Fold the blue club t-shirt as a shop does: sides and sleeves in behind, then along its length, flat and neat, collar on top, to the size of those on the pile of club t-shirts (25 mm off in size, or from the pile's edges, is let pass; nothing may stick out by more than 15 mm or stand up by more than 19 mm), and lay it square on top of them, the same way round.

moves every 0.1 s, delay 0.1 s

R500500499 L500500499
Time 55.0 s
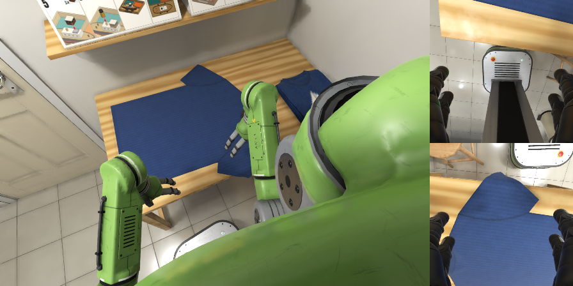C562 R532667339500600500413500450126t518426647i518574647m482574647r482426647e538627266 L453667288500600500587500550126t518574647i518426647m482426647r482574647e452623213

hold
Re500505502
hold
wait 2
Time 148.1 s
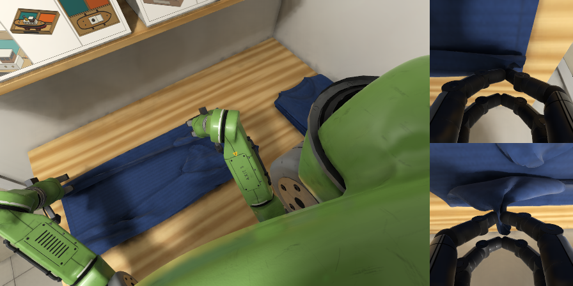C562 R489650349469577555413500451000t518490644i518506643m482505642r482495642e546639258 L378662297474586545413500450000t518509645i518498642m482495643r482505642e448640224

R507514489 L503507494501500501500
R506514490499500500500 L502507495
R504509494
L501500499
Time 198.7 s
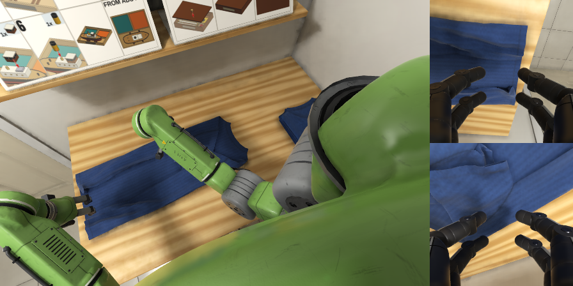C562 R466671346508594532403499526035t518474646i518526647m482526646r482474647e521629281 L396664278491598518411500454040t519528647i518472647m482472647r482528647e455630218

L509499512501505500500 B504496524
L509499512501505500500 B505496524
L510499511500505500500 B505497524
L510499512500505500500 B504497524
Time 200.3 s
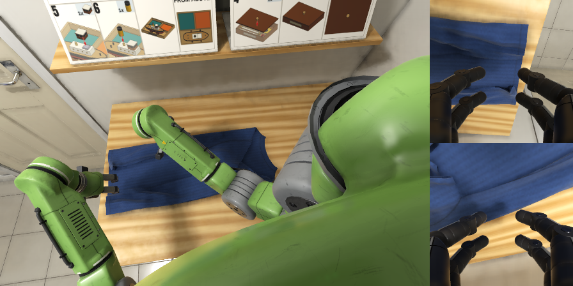C562 R466671346508594532403499526035t518474646i518526647m482526646r482474647e522629281 L412664297497598520402500481040t519528647i518472647m482472647r482528647e451630223

L507500506500503500500 B503498514
L506499504500503500500 B503498513
L506499504501503500500 B502498512
L506499504501502500500 B502498511
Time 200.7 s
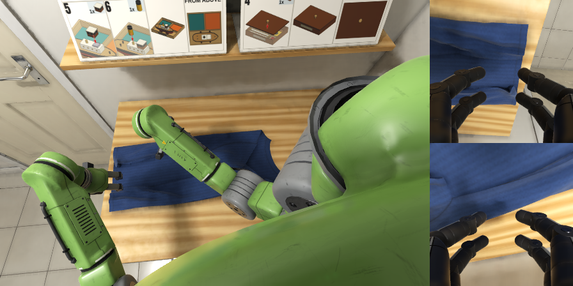C562 R466671346508594532403499526035t518474646i518526647m482526646r482474647e522629281 L415664300497598519401500486040t519528647i518472647m482472647r482528647e451630224

L505499502500501500500 B502499509
L504499502500501500500 B501499508
L503499502500502500500 B501499507
L503499501 B501499505
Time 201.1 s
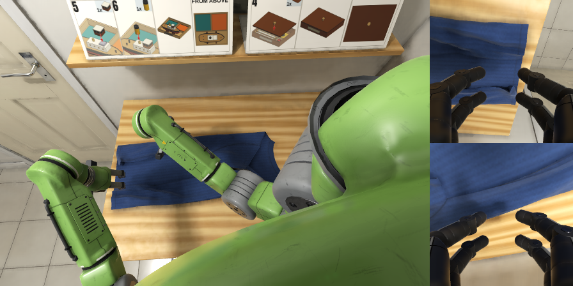C562 R466671345508594532403499526035t518474646i518526647m482526646r482474647e522629281 L417664301498598520401500488040t519528647i518472647m482472647r482528647e450630224

B501500503
L502500500
hold
hold
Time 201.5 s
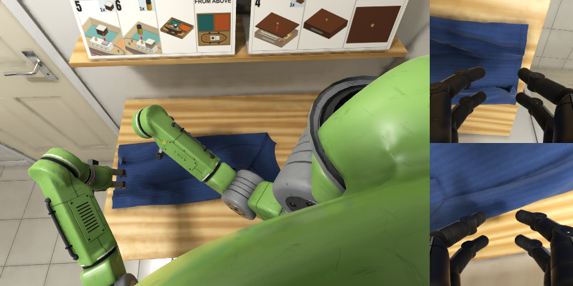C562 R466671346508594532403499526035t518474646i518526647m482526646r482474647e522629281 L418664302498598520401500489040t519528647i518472647m482472647r482528647e450630225

R477501501501497500500 L498504497502500500500r500499500
R454502504501494501500t500499500r500499500 L495509495503500500500
R446503505501493501500 L493512494504501501500
R448504504502493501500 L492512495504501501500
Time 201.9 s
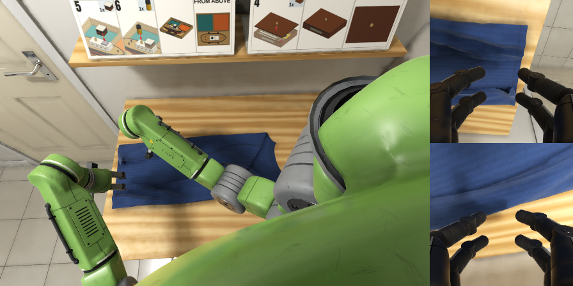C562 R456672347507594533402499522035t518474646i518526647m482526646r482474647e514628285 L416666301498598522401500489040t519528647i518472647m482472647r482527647e450632223

R452505503502492501500 L494512495504500500500
R456505502501492502500i500501500m500501500 L496512495504500501500i500501500m500501500
R461506501501492502500 L497513495504501501500
R465507501502493502500 L497512496504501501500
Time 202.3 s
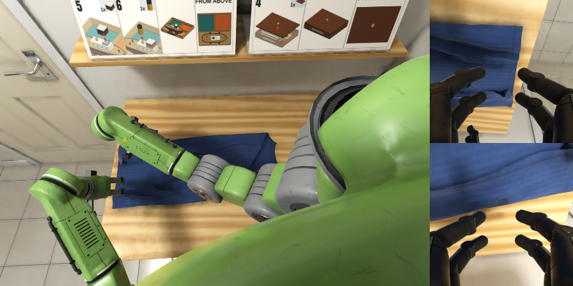C562 R433675349502594535401499510037t518473646i518526647m482526646r482473647e501624290 L413672299497596528400500490040t519528647i518472647m482472647r482527647e454634219

R469508501502493502500 L498513498504501501500
R473508500501492502500 L499514498504500501500
R477510499501494501500 L500515499503500500500
R480512499502496501500 L500515499502500500500
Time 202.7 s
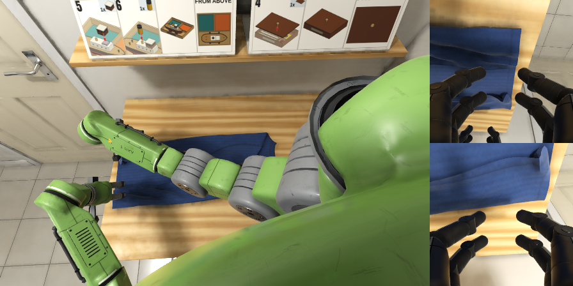C562 R419679350498593537400498500037t518473646i518527647m482527646r482473647e491620293 L412678298497594533400500491039t519528647i518473647m482473647r482527647e456636215

R481515499502497500500 L500516500
R482517499501497500500 L501517500
R485517499501497500500 L501517500
R488517499501497500500 L501516500501500500500
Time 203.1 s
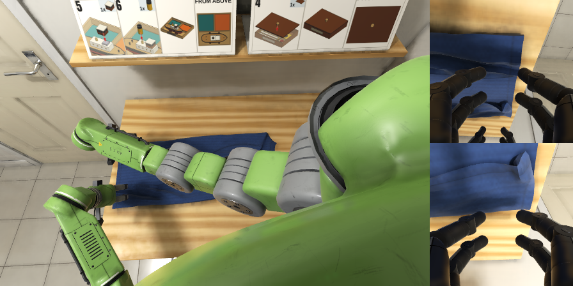C562 R411686350497592539400499496037t518473646i518527647m482527646r482473647e483615294 L412686298497594534400500491039t519528647i518473647m482473647r482527647e457637214

R491515499501497500500 L501515499
R495513498501497500500 L501513499501500501500
R499511499 L501511500
R501509500 L502509500
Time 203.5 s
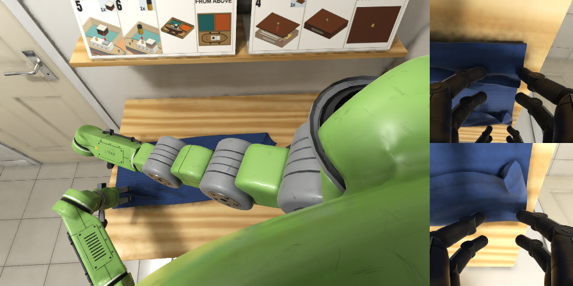C562 R407693350497592540400500492037t518473646i518527647m482527646r482473647e477610296 L412693298497593535400500491039t519528647i518473647m482473647r482527647e458638213

R501508500 L501508500
R501507499 L501507500
R501506499 L501506499
R502505499 L501505499
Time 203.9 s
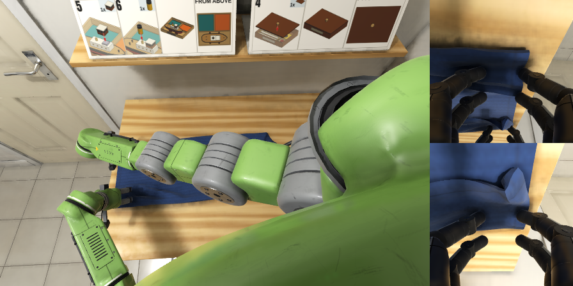C562 R407696350497592540400500492037t518473646i518527647m482527646r482473647e474606297 L412696299497593536400500491039t519528647i518473647m482473647r482527647e458638213

L501504499t500499500
hold
hold
R503502500t500502500i500499501m500498500r500502500 L501503499t500498500i500502500m500502500r500498500
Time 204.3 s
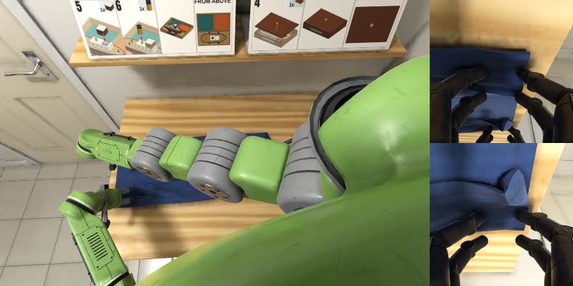C562 R406697350496591540400499491037t518473646i518526646m482527646r482473647e471604298 L411697299497593536400500491038t519527647i518473646m482473647r482527647e457638213

R504502500t500505499i500493499m500493498r500508498 L502503499t500495499i500507499m500508498r500492498
R505502499t500510497i500486496m500485496r500515496 L503503499t500490497i500515496m500516495r500485495
R505502500t500514495i500479493m500480493r500520493 L503502499t500486496i500521494m500521493r500479493
R505501500t500513496m500484494r500516494 L503502500t500488496i500518494m500517494
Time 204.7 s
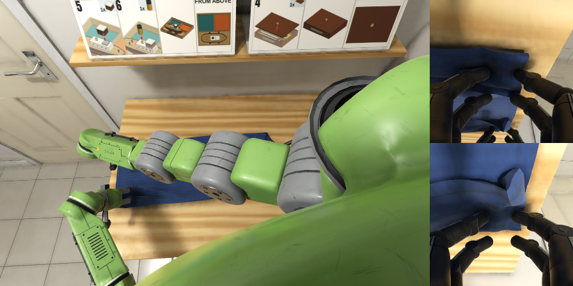C562 R407697350496592540400500491022t518480645i518518644m482517644r482484644e473606297 L412697299497593536400500491024t519520645i518481644m482484644r482517644e458638213

Rt500510498i500488497m500489497r500511497 L503501500t500491498i500514496m500511497r500489497
R503500500501500500500t500507499i500492498m500494499r500506499 Lt500493499i500509498m500507499r500493499
R504500499t500507498i500492498m500494499r500506499 L503499499t500494499
R504500499t500508498i500491497m500493498r500507498 Lt500493498i500508498m500507498r500493498
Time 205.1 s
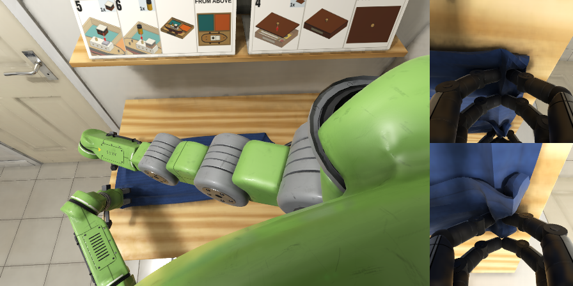C562 R408697350496591540400500491004t518488643i518508642m482506641r482494641e475608297 L413697299497593536400500491003t519511643i518493642m482495642r482506642e458638212

R504500500m500493498r500507498 L503500500t500492498i500509498m500508498r500492498
R504500500t501508497i500490496m500492497r500508497 Li500510497m500509497r500491497
R504501500t501509497i500489496m500491497r500509497 L503500500t500491497i500510496r500490496
R504501500i500488496 L503500500t500490496i500511495m500511495r500489495
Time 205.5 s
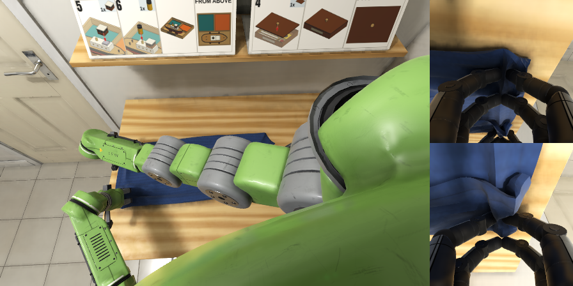C562 R409697350496591541400500491003t518489644i518508643m482506642r482494642e476610296 L413697299496593536400500491002t518511645i518494643m482495643r482506643e458638212

R505501500r500510496 L503501500t500489496
R505501500t500509496i500487495m500489495r500511495 L503501500i500512495r500489495
Rt500510496 L503500500
Lm500512495r500488495
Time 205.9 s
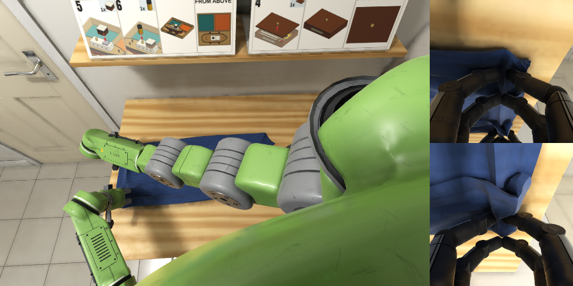C562 R409697350496591541400500491002t518489644i518508643m482506643r482495643e477611296 L414697299496593536400500491001t518510645i518493643m482495643r482506643e458638212

hold
Ri500486494 Li500513495
Rr500511495 Lt500489495r500487494
hold
Lt500488495i500513494
Rt500510496m500489495 Lm500513494
hold
R504501500
R503497500m500488495 L501497500
R503493500r500512495 L501492500
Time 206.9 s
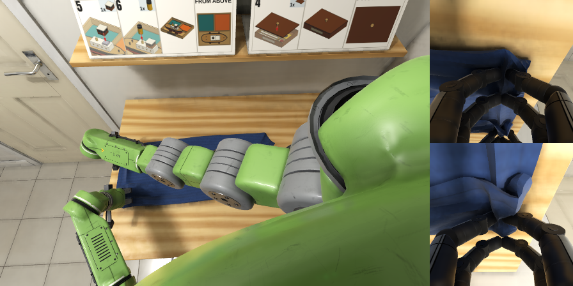C562 R410697350496591541400500491002t518490645i518508644m482506643r482495643e478611296 L414697299497593536400500491001t518511645i518494644m482495644r482506644e458638212

R502488500t500511496 L501488500i500514494
R502486500i500486494 L501486500
R502486499t500511495m500488494r500513494 L501487500r500486494
R502489499t500512495i500484494m500487494 L501489499
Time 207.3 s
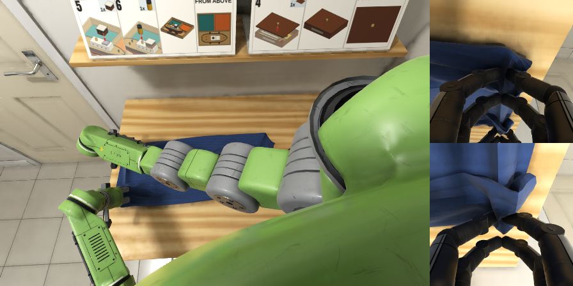C562 R410692350496591541400500491002t518490646i518508644m482506644r482495644e480614295 L414692299496593536400500491001t518510646i518494644m482495644r482506644e458638211

R501493499i500484493 L501494499
Lt500487494m500514493r500486493
Rr500514493 L501499501
Rm500486493
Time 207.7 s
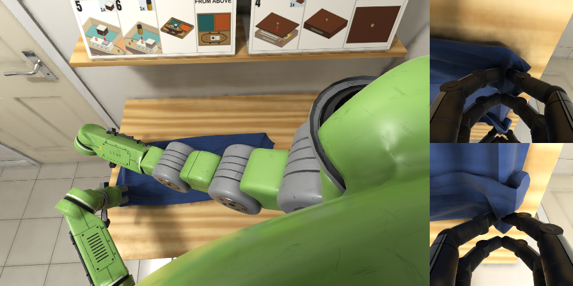C562 R410690350496591541400500491001t518490646i518507645m482506644r482495644e481614294 L414690299497593536400500491001t518510646i518494644m482495644r482506644e458637212

hold
hold
L502499499
R502499500
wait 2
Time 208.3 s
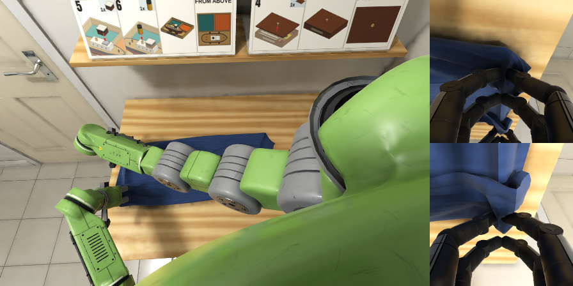C562 R410690350497591541400500491001t518490646i518507645m482506644r482495644e481614294 L415690299497593536400500491001t518510646i518493644m482495644r482506644e458637211

hold
R500488499 L499488499
R499477498 L498477499
R498471499501500500500 L498473498
R499471499501500500500 L497472498
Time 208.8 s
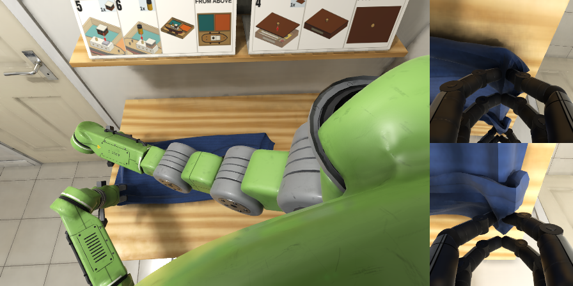C562 R410686350496591541400500491001t518490646i518507645m482506644r482495644e482614294 L414686299497593536400500491001t518510646i518493644m482495644r482506644e458637212

R499469499e500492499 L498470499e497499505
R499469499501500500500e499494500 L499468499e495495508
R500466499502500501500 L499466499501501498500
R501464499503500502500 L500465499502501497500
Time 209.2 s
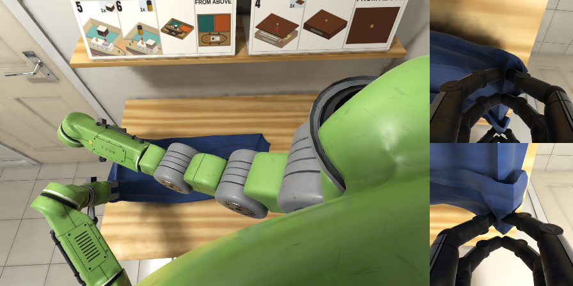C562 R409673350496591542400500491001t518490646i518507645m482506644r482495644e482613293 L412673298496593536400500491001t518510646i518493644m482495644r482506644e457636214

R501462499503500502500 L500462500502500497500
R501460499503500502500 L500460500502500497500
R501460499503500502500 L500461499502501496500
R501461499503499502500 L501462499502501496500
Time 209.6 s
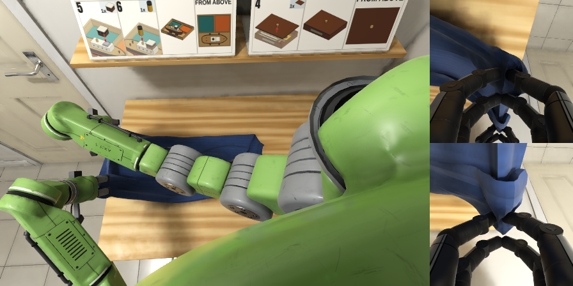C562 R408659349493589545400497491001t518490646i518507645m482506644r482495644e484613292 L412659298500592539400504492001t518510646i518493644m482495644r482506644e454633219

R503461499503500501500 L502461500503501497500
R504460499504500501500 L503461500504501497500
R506461499505500502500 L505462499505501497500
R508463500505500502500 L507464499505501497500
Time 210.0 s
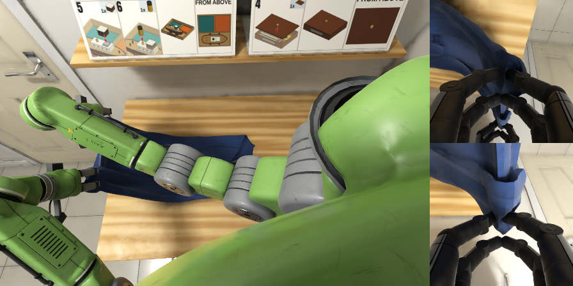C562 R409639349490586550401494489001t518490646i518507645m482506644r482495644e484610291 L412640298506590544401510493001t518510646i518493644m482495644r482506644e450628223

R509469500504500501500 L509469499505500497500i500515493
R511476500504500501500 L510476500504500497500
R515483501501500501500 L514483501502501497500
R519489502498500502500 L518488502501501498500
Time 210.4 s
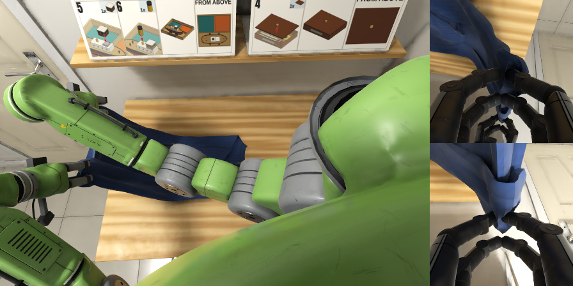C562 R412626349487582556401492489001t518490646i518507645m482506644r482495644e485608290 L416626298510586550401515495001t518510646i518493644m482495644r482506644e449623224

R525492503497500502500 L524492502501501498500
R531494504497499502500 L529494502500501497500
R532495504496499502500 L532495502500501497500
R532497503496500502500 L532497503500501497500
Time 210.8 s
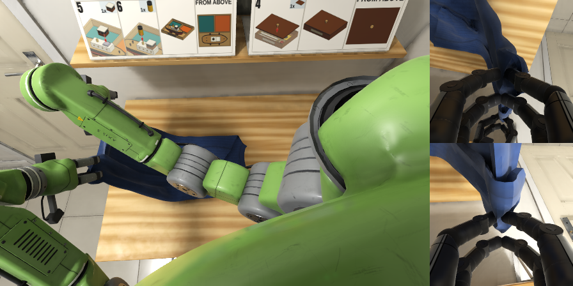C562 R422622350484583553401489488001t518490646i518507645m482506644r482495644e492611290 L425622299514585551402519496001t518510646i518493644m482495644r482506644e451622223

R530500503496500502500 L529501503499501497500
R528504504495499501500 L527504503498501498500
R527509504495499501500 L526508502498501498500
R528513503495499502500e511507501 L527513502498501498500e505503489
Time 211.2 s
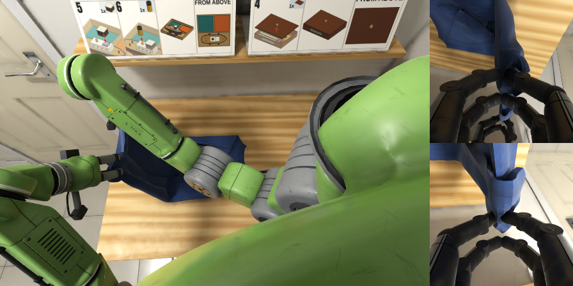C562 R435622352480586547402485487001t518490646i518507645m482506644r482495644e501614291 L438623300517585549402522497001t518510646i518493644m482495644r482506644e452624222

R528517503495499502500 L527517503498501498500
R526519503496500501500 L526517502499501498500
R517512502497500500500i500484492 L516510501
R506503500499500500500
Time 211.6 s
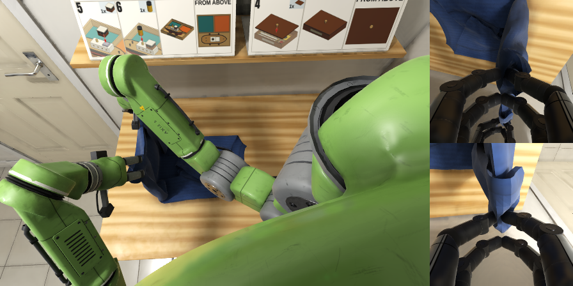C562 R446630353477589541403481487001t518490646i518507645m482506644r482495644e510620290 L449630301520586546403524497001t518510646i518493644m482495644r482506644e453627218

R500500499 L500500499
hold
hold
L501500499499500500500
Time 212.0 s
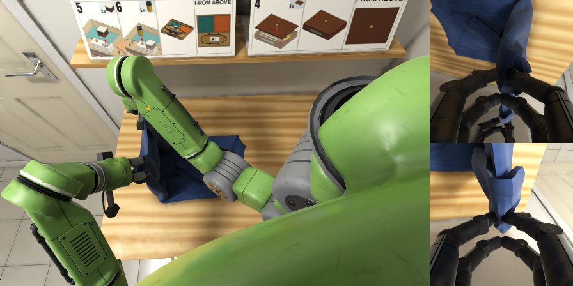C562 R447631353477589540403481487001t518490646i518507645m482506644r482495644e511621290 L450630301521586547403525497001t518510646i518493644m482495644r482506644e453628217

hold
L502499499500500500500
L501499499
hold
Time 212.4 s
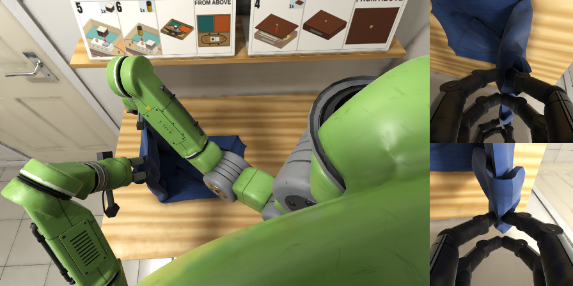C562 R447631353477589540403481487001t518490646i518507645m482506644r482495644e511621290 L450630301521586546403525497001t518510646i518493644m482495644r482506644e453628217

hold
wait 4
R503501500 L503501500
R511508501498500500500 L511508501499500499500
R520516502495499501500 L519516501498501499500
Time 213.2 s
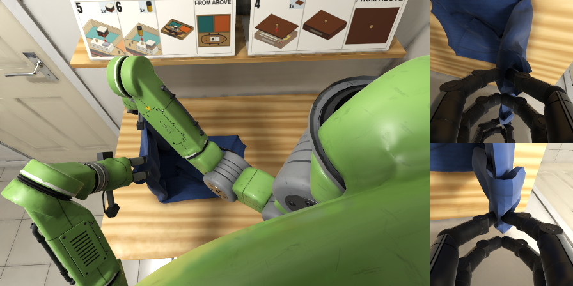C562 R448631353477589540403481487001t518490646i518507645m482506644r482495644e511621290 L450631301521586546403525497001t518510646i518493644m482495644r482506644e453628217

R525520503495499501500 L524520502497501499500
R525520503495499501500 L525521502497501498500
R525521503495499501500 L525521502498500498500
R525522503495500500500 L524521502498500498500
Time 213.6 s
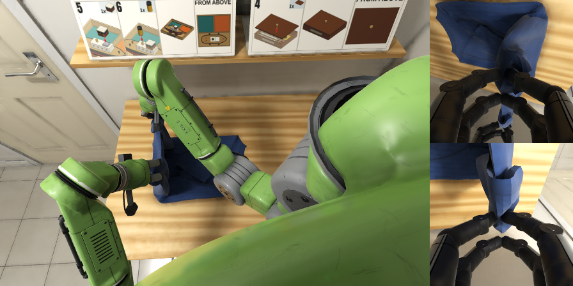C562 R456638354476591534403479487001t518490646i518507645m482506644r482495644e518625289 L458638302522588543404526497001t518510646i518493644m482495644r482506644e453632216

R525522502495500500500 L524521502498501498500
R525522502495499501500 L525521502497501498500
R525523503494499501500 L525521502
R525523503494499500500 L525522501499501499500
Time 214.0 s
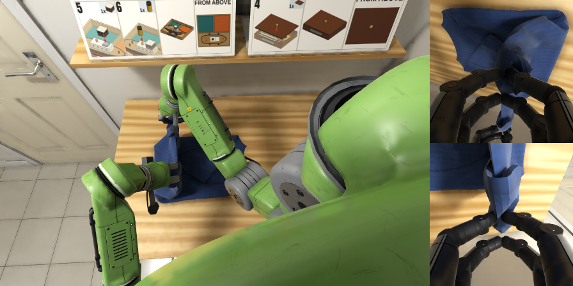C562 R468649355474593525404477488001t518490646i518507645m482506644r482495644e525629286 L470649304525589538404529497001t518510646i518493644m482495644r482506644e452635215

R526523503494499500500 L525523502499501499500
R526524503494499500500 L526524502498500499500
R526524503494500500500 L526523501499500499500
R526524503494500501500 L525523501499501498500
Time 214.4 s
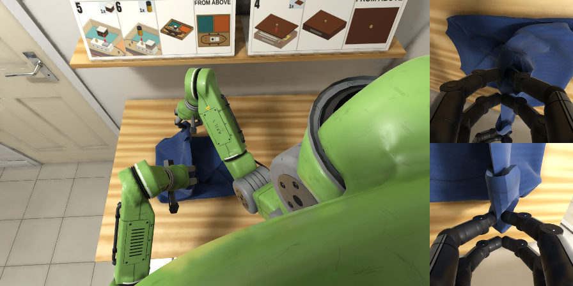C562 R479660356473595516404475489001t518490646i518507645m482506644r482495644e529631285 L481659305526590536404529496001t518510646i518493644m482495644r482506644e451638215

R526524502494499501500 L525523502
R525523502494499500500 L525523502499500499500
R524523503494499500500 L524522501499500499500
R524522503494499500500 L524521501499501499500
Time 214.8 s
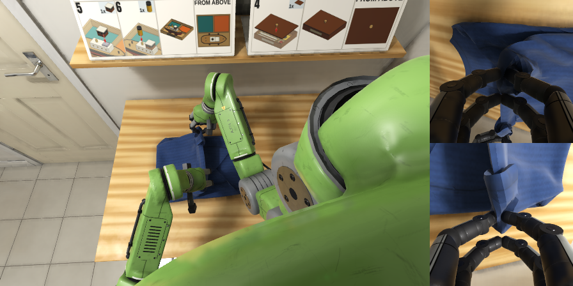C562 R490671357472596507404472490001t518490646i518507645m482506644r482495644e533633284 L493670306527590534405530496001t518510646i518493644m482495644r482506644e451640216

R524521502494499500500 L524521502
R524521502495500500500 L523521502500500498500
R523521502495500499500 L523521501500500498500
R522520502495499499500 L521519500
